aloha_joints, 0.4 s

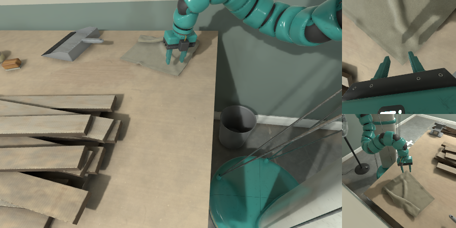R joints -47 10 29 29 63 -39 81, 543 133 874, 22 16 -96, -20 -96 -21, 50. Torso joints 668. Camera 15 465 1318, 55 -29 -79, -56 -82 -9
[-0.819, 0.171, 0.507, 0.499, 1.095, -0.677, 1.414, 0.46, 0.668]

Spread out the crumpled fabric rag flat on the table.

[-0.926, 0.180, 0.501, 0.443, 1.033, -0.694, 1.367, 0.46, 0.668]
